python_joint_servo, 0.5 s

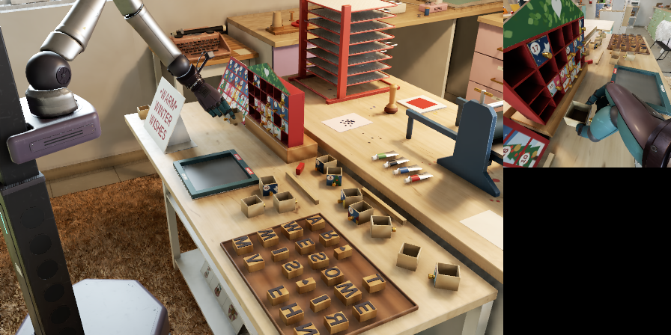R joints -22 56 -18 96 118 -38 4, 611 -81 92, 56 -16 -82, -27 -96 0, 25, tips 15 18 124, 15 72 126, 7 45 62, -10 42 56, -22 42 51. Torso joints 746. Base. Camera -401 -1379 788, 57 67 -49, 75 -66 -3
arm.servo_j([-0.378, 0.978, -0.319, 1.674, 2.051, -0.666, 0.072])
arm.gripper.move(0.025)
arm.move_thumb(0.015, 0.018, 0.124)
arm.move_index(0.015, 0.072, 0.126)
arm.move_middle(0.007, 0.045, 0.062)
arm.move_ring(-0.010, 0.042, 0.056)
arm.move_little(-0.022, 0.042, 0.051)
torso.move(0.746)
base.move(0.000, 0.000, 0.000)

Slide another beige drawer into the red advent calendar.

arm.servo_j([-0.293, 1.031, -0.335, 1.604, 2.019, -0.625, 0.047])
arm.gripper.move(0.010)
arm.move_thumb(0.016, 0.031, 0.122)
arm.move_index(0.016, 0.060, 0.123)
arm.move_middle(0.007, 0.044, 0.063)
arm.move_ring(-0.011, 0.042, 0.056)
arm.move_little(-0.021, 0.041, 0.052)
